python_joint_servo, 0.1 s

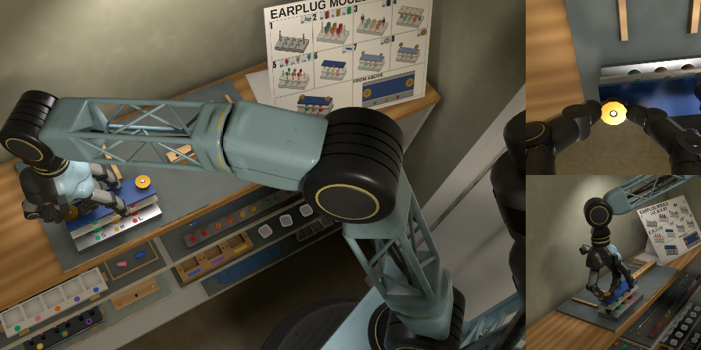R joints -25 26 3 85 -1 69 144, 685 320 110, 0 0 -100, -43 -90 0, 24, tips 0 -24 175, 30 95 176, 0 23 177, -30 95 176. Torso joints 260. Camera 187 508 1108, 26 -44 -86, -74 -66 12
arm.servo_j([-0.433, 0.451, 0.055, 1.483, -0.024, 1.209, 2.511])
arm.gripper.move(0.024)
arm.move_thumb(0.000, -0.024, 0.175)
arm.move_index(0.030, 0.095, 0.176)
arm.move_middle(0.000, 0.023, 0.177)
arm.move_ring(-0.030, 0.095, 0.176)
torso.move(0.260)

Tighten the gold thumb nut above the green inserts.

arm.servo_j([-0.433, 0.452, 0.056, 1.483, -0.025, 1.208, 2.509])
arm.gripper.move(0.027)
arm.move_thumb(0.000, -0.027, 0.176)
arm.move_middle(0.000, 0.024, 0.177)
